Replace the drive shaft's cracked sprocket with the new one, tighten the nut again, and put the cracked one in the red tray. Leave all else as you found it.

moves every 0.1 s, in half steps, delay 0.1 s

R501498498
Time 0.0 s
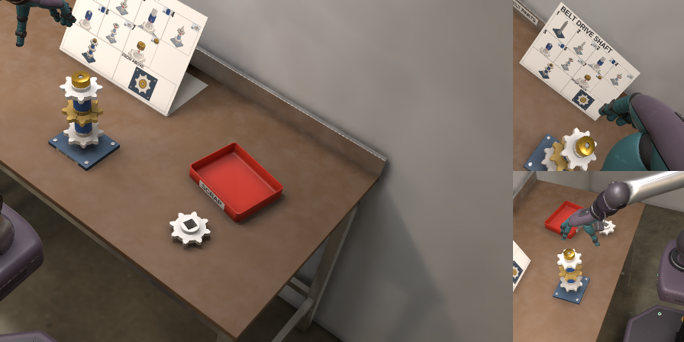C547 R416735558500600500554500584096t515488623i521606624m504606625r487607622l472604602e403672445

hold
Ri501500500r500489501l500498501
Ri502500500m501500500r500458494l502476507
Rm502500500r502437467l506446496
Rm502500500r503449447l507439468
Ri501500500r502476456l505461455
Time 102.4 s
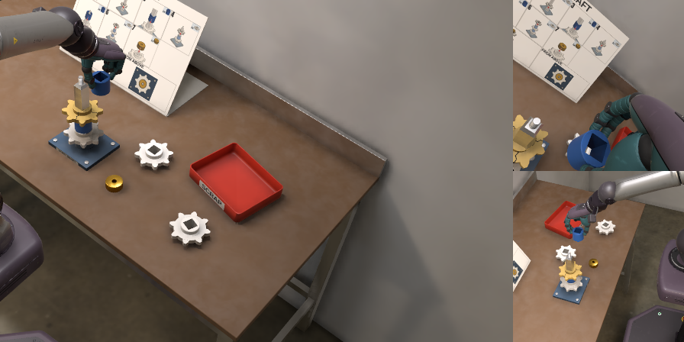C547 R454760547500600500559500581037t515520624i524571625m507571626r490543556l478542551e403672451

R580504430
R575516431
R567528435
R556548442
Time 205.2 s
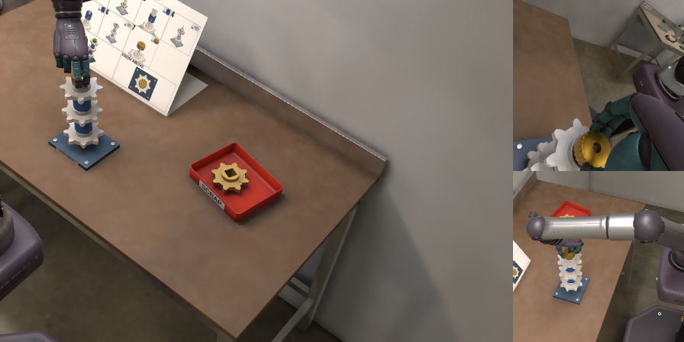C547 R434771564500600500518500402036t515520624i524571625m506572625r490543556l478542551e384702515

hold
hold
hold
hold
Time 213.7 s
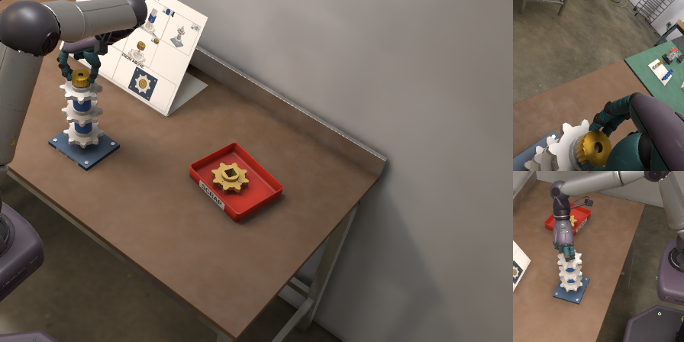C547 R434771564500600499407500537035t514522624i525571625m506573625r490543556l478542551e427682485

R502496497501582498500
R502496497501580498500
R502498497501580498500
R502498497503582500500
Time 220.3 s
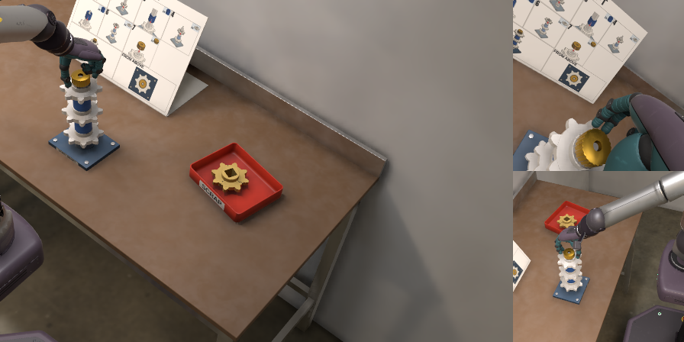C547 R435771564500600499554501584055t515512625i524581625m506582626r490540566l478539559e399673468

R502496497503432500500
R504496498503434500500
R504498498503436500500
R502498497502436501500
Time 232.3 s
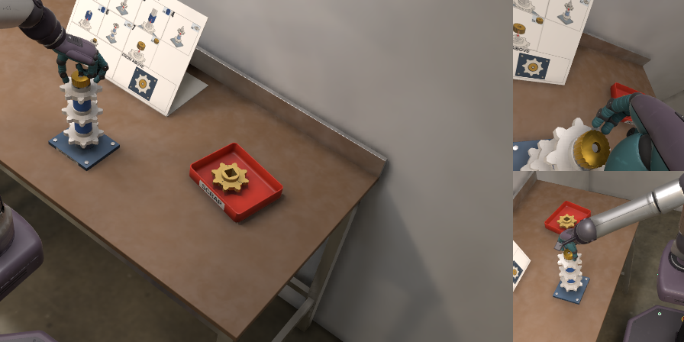C547 R435772564499600499584501554055t515512624i524582625m506581625r490540566l479540559e392676475

R501498496503398500500
R501498496503412500500
R502496497503426500500
R504496498503432500500
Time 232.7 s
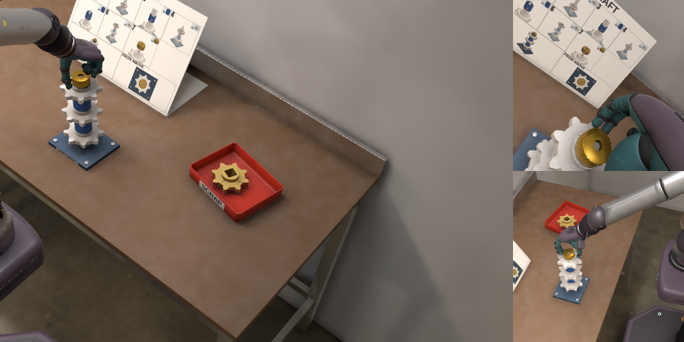C547 R434772564500600499548501588055t515512624i524582625m506581625r490540566l479540559e401673467

R504496498503434500500
R504496498503436500500
R503496500502436501500
R501496498502430501500
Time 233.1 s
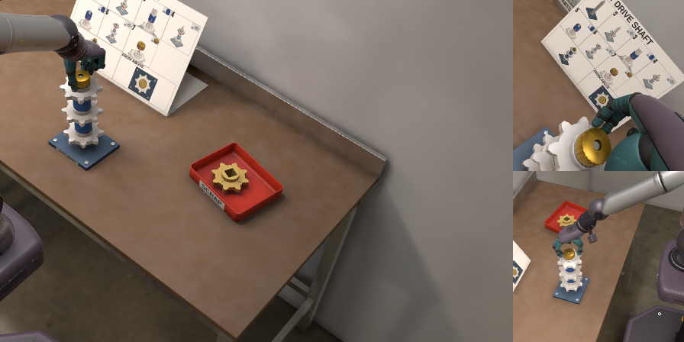C547 R435772564500600499518501598055t515512624i524582625m506581625r490540566l479540559e407673466

R500496500502418501500
R501498498502406501500
R501496498502396501500
R501498498502388501500e559524558
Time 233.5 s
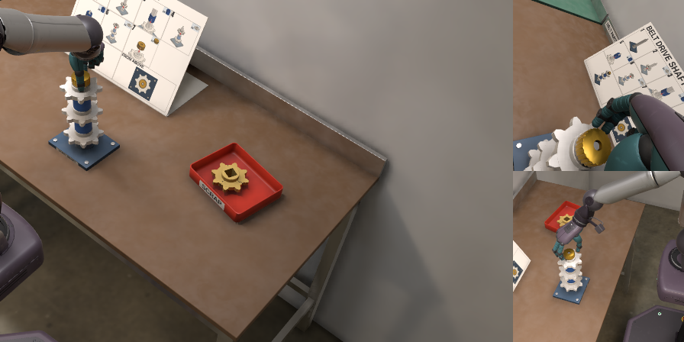C547 R435771564500600499461501592055t515512624i524582625m506581625r490540566l479540559e415675471

R501498498502386501500
R500498497502384501500
R501500496502384501500
R501500496499382502500
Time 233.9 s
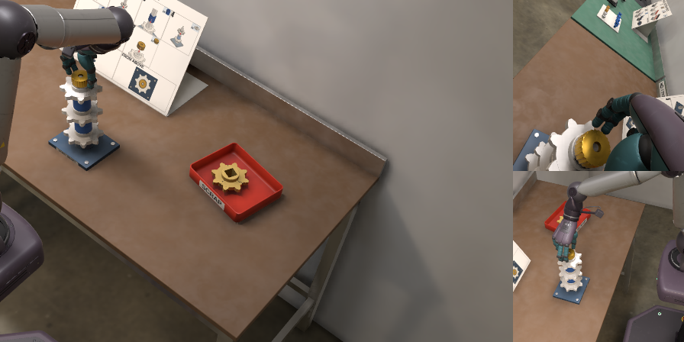C547 R434771564501600500417500555055t515512624i524582625m506581625r490540566l479540559e425680481

R501500496499384502500
R502500497497384500500
R501500496498384499500
R501500496498384499500e516552575
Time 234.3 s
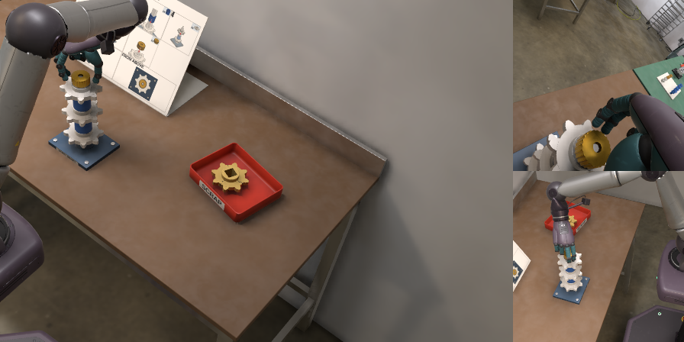C547 R435771564500600501400500492055t515512624i524582625m506581625r490540566l479540559e433688493

R501500496498384499500
R500500497498384499500
R500500497498384499500
R500500497498392499500
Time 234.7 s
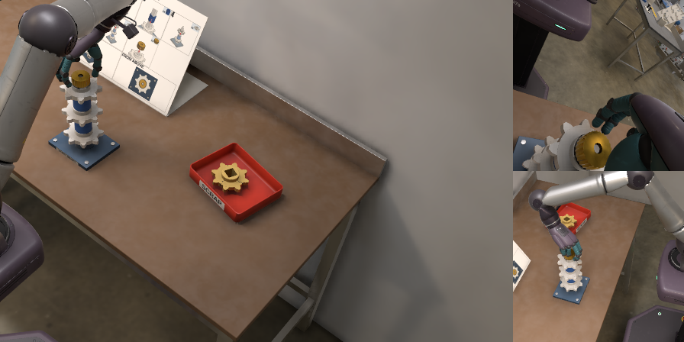C547 R435771564499600501433500426055t515512624i524582625m506581625r490540566l479540559e434695503

R500500497497424498500
hold
hold
Rt500505500i500495500m500495500
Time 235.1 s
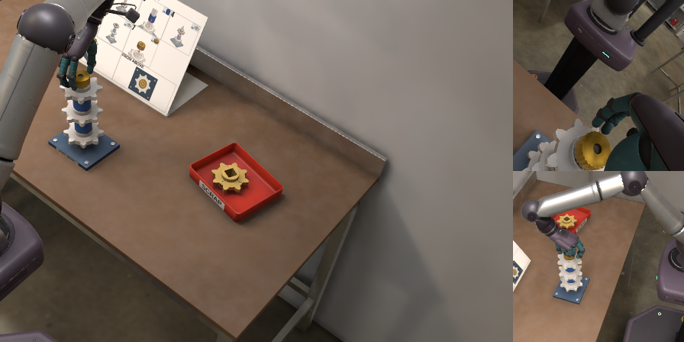C547 R435771564500600500453499412055t515512624i524582625m506581625r490540566l479540559e432697507

hold
Rt500505500i500495500m500495500
Rt500504500i500495500m500495500
Rt500504500m500495500
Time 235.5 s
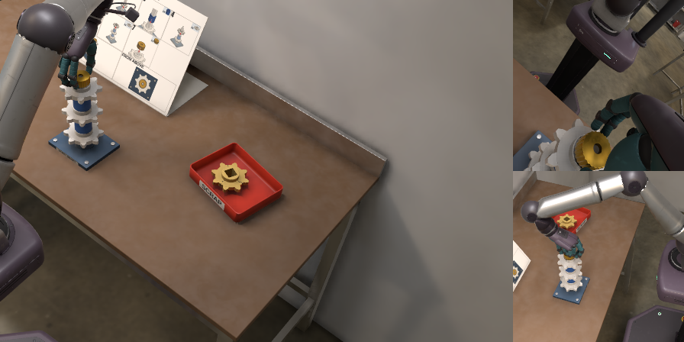C547 R435771564500600499453499412044t515517624i524576625m506575625r490540566l479540559e432697507

Rt500499500i500496500m500495500
Ri500496500m500495500
Rm500500499
Ri500496500
Rt501508499i499498500m500496499
Rt502522496i498492498m500489497r500500497l500500498
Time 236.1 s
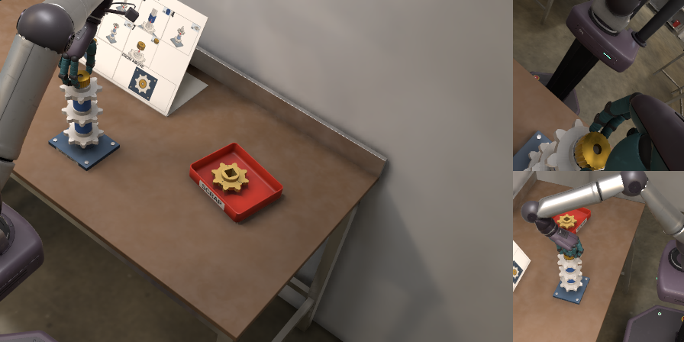C547 R434771564500600499453499412040t515517624i524571625m506572625r490540566l479540559e432697507

Rt503533491i498486496m500483495
Rt502524494i499489497m500487496r500500497l501500497
Rt501522495r500500497
Rr500500497l501500498
Rr500500497l500500498
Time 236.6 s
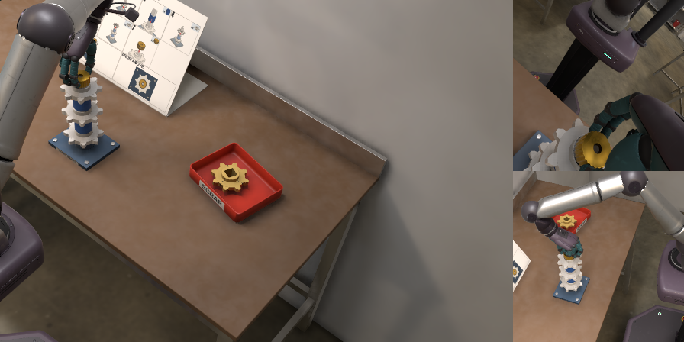C547 R434771564500600499453499412037t515519624i524570625m507571625r490540562l479540556e432698507

Rm499488496r500500497l500500498
hold
Rr500501497l500501498
hold
R501498498502506501500
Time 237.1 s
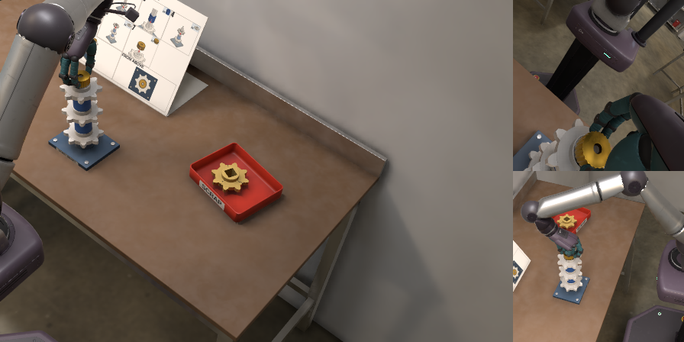C547 R435771564500600499453500412037t515519624i524570625m506571625r490541558l479541553e432697507

R501498498502528501500r499501499l500501498
R501498498500554500500
R501498498500572500500t502524494m500487495r500501499
R501500498500580500500t502527493i498487497m500485495r500501499
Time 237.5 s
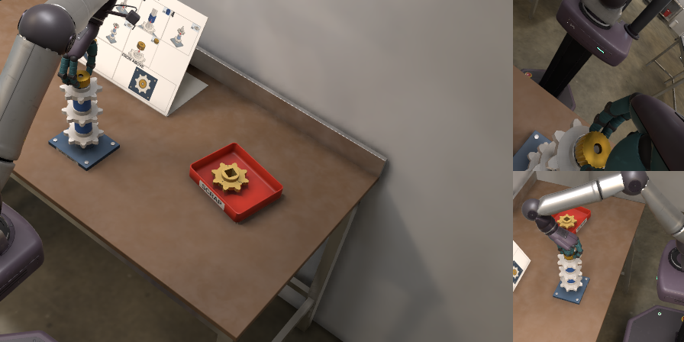C547 R435771564500600499438500422036t514519624i524570625m506571625r490542557l478541551e434697505

R501500498500582500500t503530491i498485496m500483494e504476465
R501500498500582500500t503532490m499482493r500501499
R501498498500582500500
R501498498503582500500
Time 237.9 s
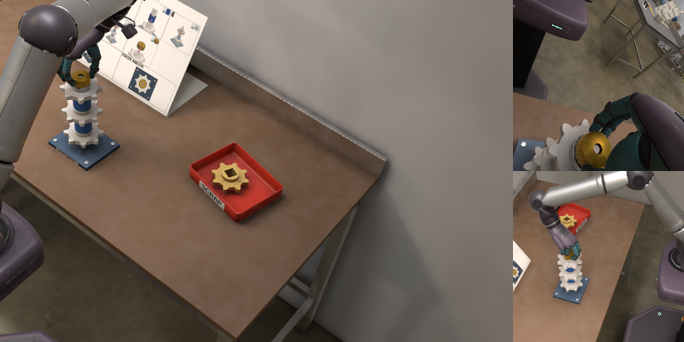C547 R434771564500600499407500463036t514520624i524570625m506571625r490543556l478542551e434692499

R501498498503584500500
R503498500503584500500
R503498500500584500500
R503498500500582500500
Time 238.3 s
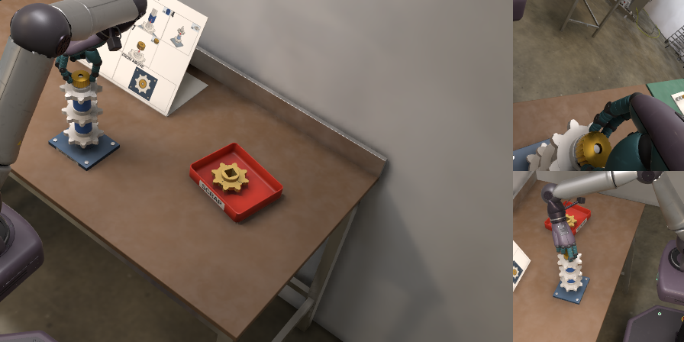C547 R434771564500600500400500509036t514520624i524570625m506571625r490543556l478542551e432686490

R504498498500582500500
R504498498501582498500
R502498497501584498500
R504498495501584498500
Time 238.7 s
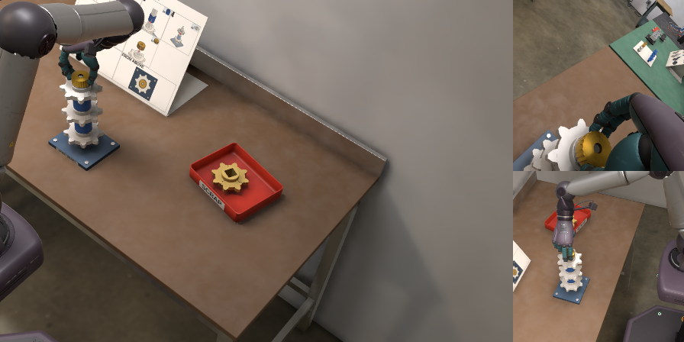C547 R434772564500600499412500548036t515520624i524570625m506571625r490543556l478542551e426680482

R505498496501582498500
R505500496501582498500
R505500496501582498500
R504500495501584498500
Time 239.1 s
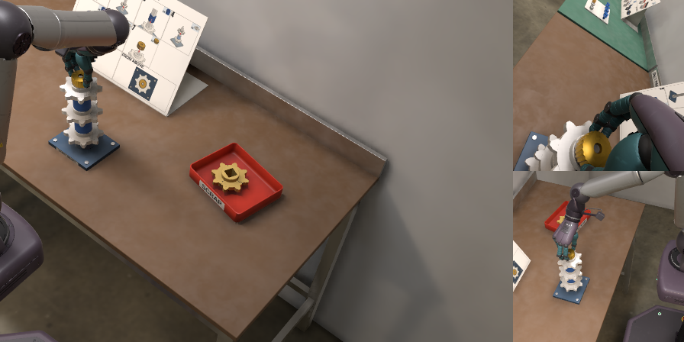C547 R434772564500600499444500583036t515520624i524570625m506571625r490543556l478542551e418676474

R504500495501582498500
R504500495501582498500
R504500495500580500500
R505500494500578500500
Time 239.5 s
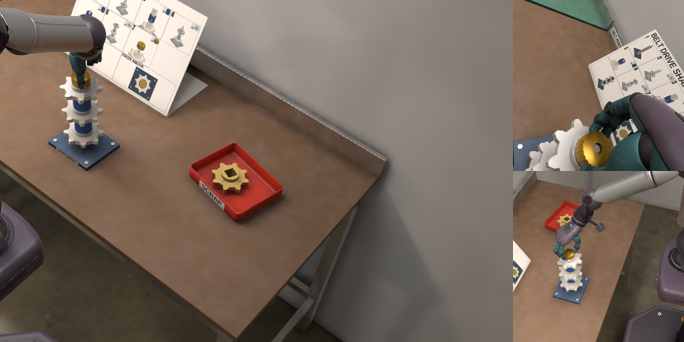C547 R434772565499600500494500600036t515520624i524570625m506571625r490543556l478542551e411674468

R504500495500572500500
R502500494500568497500
R502500494500566497500
R502500494500566497500
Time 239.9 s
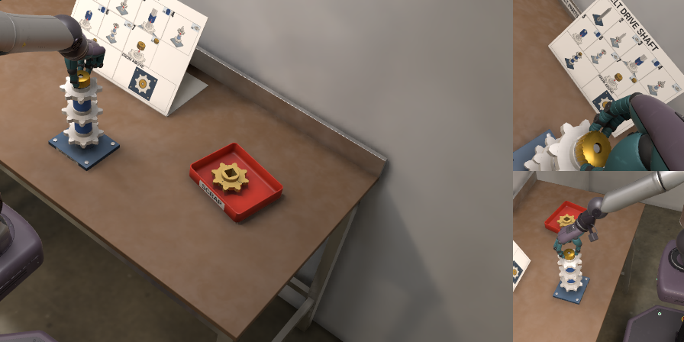C547 R434772565499600500529500596036t515520624i524570625m506571625r490543556l478542551e405673466

R503500492500568500500
R503500492498572499500e453506522
R503498492498578499500e449508531
R503498492500580497500
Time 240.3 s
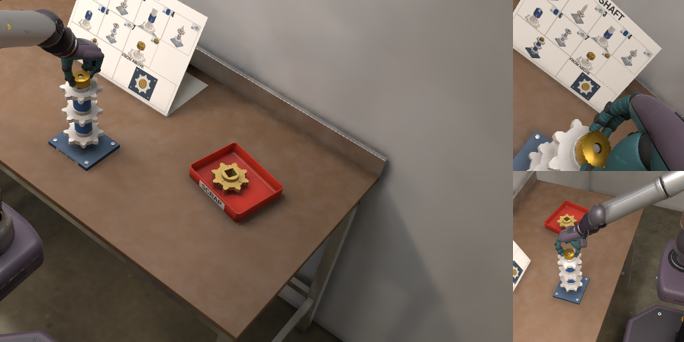C547 R435772565499600500564501577036t515520624i524571625m506571625r490543556l478542551e398674469

R503498492500582497500
R503498492498582499500
R502498494497584498500
R502498494498584499500
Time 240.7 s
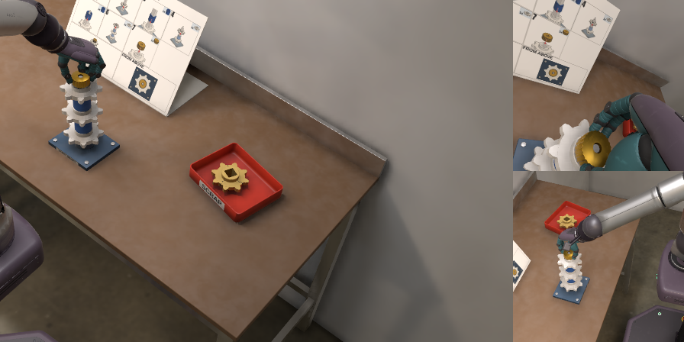C547 R435772565499600501591500541036t515520624i524570625m506571625r490543556l478542551e390676477

R502498494498584499500
R502498494498582499500
R501498496497582500500
R501498496497582500500
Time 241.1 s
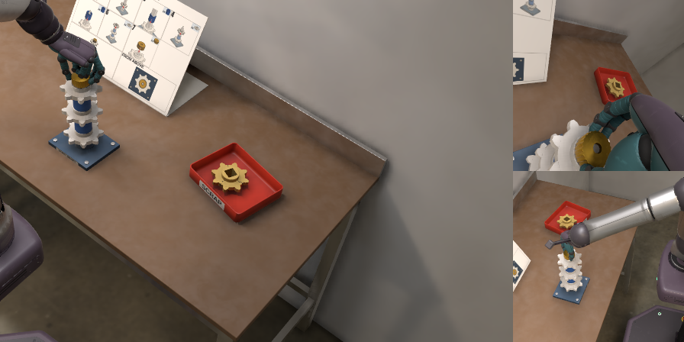C547 R435772565500600501600500494036t515520624i524570625m506571625r490543556l478542551e383682488

R502498494497582500500
R502498494500582500500t501524493i498488497m500485494
R502500494500582500500
R501500496500582500500t501528492i498487497m499484494
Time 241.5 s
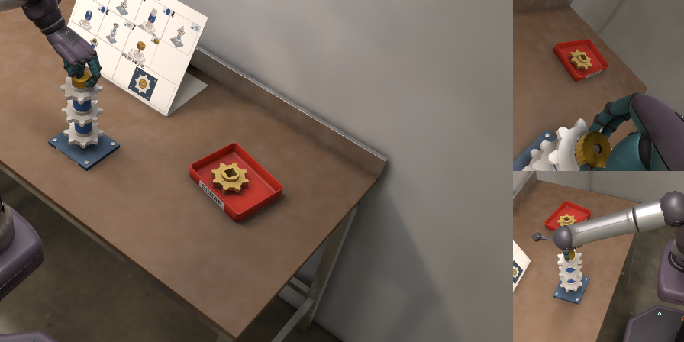C547 R435772564500600501583500444036t515519624i524570625m507570625r490543556l478542551e380689499

R501498496499582502500t502533490i498486496m499483493
R498498496499582502500t502530492i498488497m499484494
R498498496499582502500t503531491i498487497
R498498496500580500500t503530492i498488497
